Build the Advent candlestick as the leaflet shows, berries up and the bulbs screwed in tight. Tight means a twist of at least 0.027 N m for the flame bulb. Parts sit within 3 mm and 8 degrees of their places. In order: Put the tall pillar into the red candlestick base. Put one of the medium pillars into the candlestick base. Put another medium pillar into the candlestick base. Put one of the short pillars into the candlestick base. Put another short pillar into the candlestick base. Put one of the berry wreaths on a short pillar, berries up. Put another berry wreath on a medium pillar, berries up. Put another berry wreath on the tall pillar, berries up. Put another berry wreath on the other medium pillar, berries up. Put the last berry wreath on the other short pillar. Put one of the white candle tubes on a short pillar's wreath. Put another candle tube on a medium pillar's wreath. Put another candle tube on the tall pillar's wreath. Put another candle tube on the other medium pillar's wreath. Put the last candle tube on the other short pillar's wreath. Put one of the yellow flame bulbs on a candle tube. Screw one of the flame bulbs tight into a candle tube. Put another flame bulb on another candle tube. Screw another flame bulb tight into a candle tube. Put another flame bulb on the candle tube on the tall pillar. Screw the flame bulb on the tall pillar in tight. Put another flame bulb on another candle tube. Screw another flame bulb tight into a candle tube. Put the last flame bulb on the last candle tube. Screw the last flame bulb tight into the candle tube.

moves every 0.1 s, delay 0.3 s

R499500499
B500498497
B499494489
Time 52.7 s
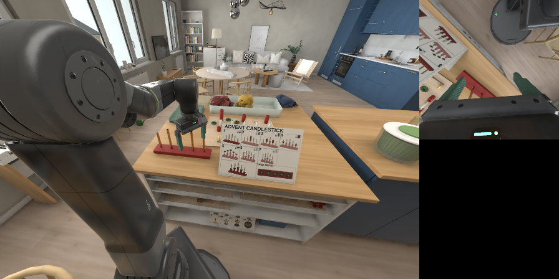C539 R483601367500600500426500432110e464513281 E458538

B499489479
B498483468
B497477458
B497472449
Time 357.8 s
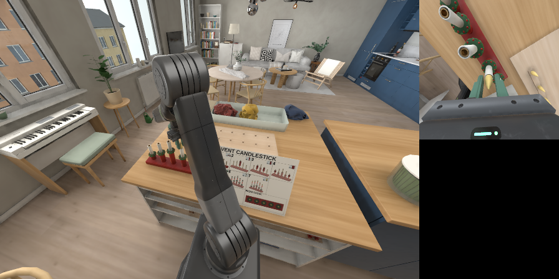C541 R459643397500600500551500586024e486527329 E515540

R501499498500447500500
R501499498500447500500
R501499499500447500500
R501500499500447500500
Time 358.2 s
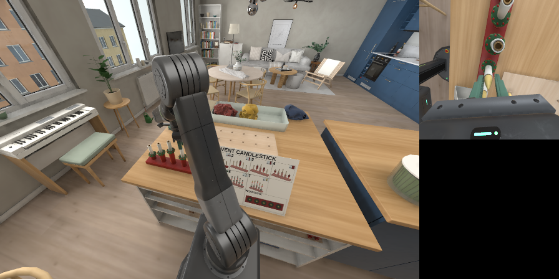C541 R459643397500600500485500599024e486527329 E515540

R501500499500447500500
R501500499500447500500
R501499499500447500500
R501499499500448500500
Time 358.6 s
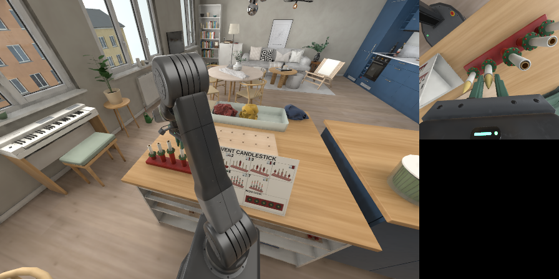C541 R459643397500600500419500559024e486527328 E515540

R501499499500448500500
R500499499500447500500
R500499499500447500500
R501499499500447500500
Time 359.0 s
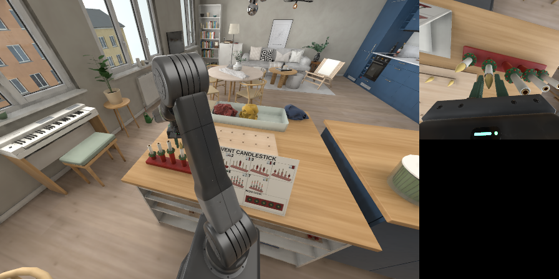C541 R459643397500600500401500484024e486527329 E515540

R501499499500447500500
R501499499500447500500
R501499499500447500500
R501500499500447500500
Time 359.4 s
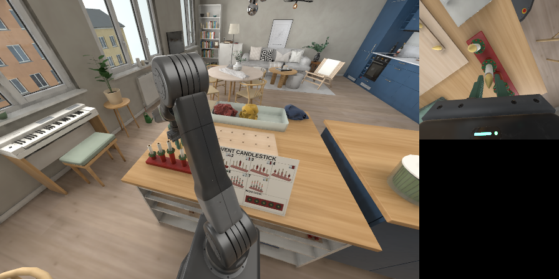C541 R459643397500600500442500419024e486527329 E515540

R501500500500447500500
R500499499500447500500
R500499499500448500500
R501499499500448500500
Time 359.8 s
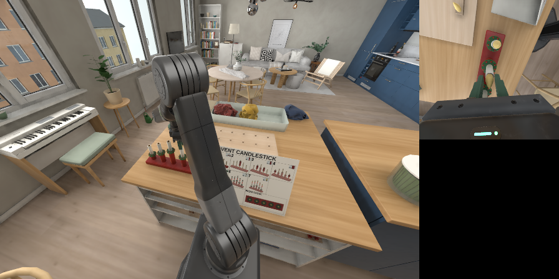C541 R459643397500600500517500401024e486527329 E515540

R501499500500447501500
R501499499500447501500
R501500499500451500491
R501500499500468500500
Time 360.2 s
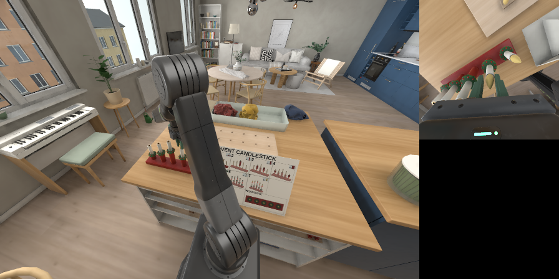C541 R459643397501600500581499442024e486527329 E515540

hold
R500499499501498500500
hold
hold
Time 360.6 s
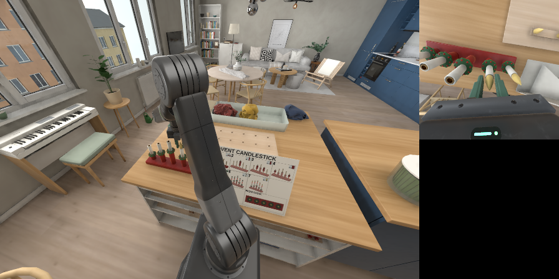C541 R459643397501600499600499505018e486528329 E515540

hold
R500499499500500501500
hold
hold
R500499499500522500500
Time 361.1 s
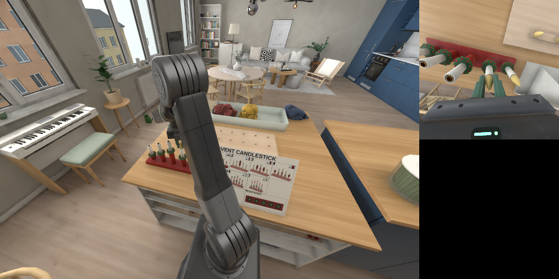C541 R459643397501600500600499507018e486527329 E515540

R500499499500544500500
R500499499500553500500
R500499499500554500500
R500498499500554500500
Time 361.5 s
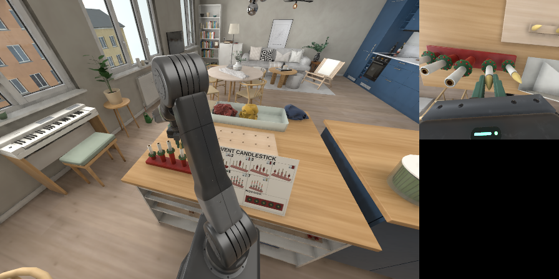C541 R459643397500600500599499486018e486527329 E515540

R499498499501554501500
R499498500501554501500
R499498500500554500497
R499498500500554500500
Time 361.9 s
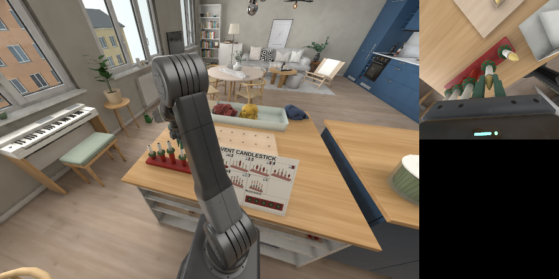C541 R459643397500600500551500414018e486527329 E515540

R499499500501553501500
R499499500501553501500
R499499500500554501500
R500499501500554500500
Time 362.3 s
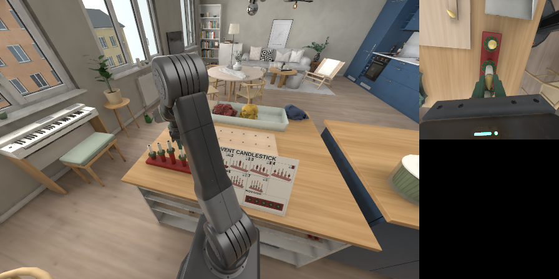C541 R460643397501600499485500401018e486528329 E515540

R500499501501554500500
R500499500501554500500
R500499500501554501500
R500499500501554501500
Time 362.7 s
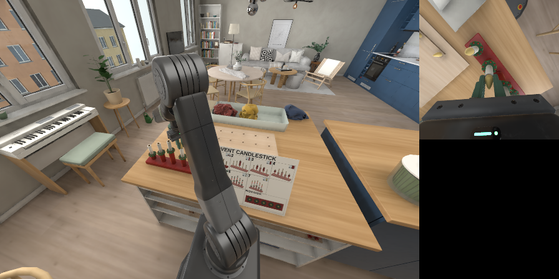C541 R460643397501600499419500441018e486528329 E515540

R500499500500554500500
R500499500500553500500
R500499500501553500500
R500499499501553501500
